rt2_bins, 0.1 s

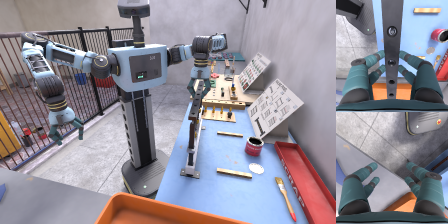R 272 -459 222, 0 0 -100, 18 98 0, 59, tips 19 -38 131, 19 37 131, -19 37 131, -19 -37 131. L 434 101 321, -1 -1 -100, 76 65 -2, 23, tips 19 19 130, 19 -20 131, -19 -20 131, -19 19 131. Base. Camera 955 -427 618, -73 49 -47, 57 82 -3

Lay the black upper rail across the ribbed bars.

0 128 128 128 128 128 128 120 128 128 128 128 128 128 128 128 128 128 128 128 129 127 124 128 128 128 237 128 128 128 128 128 128 128 128 128 128 128 128 128 128 128
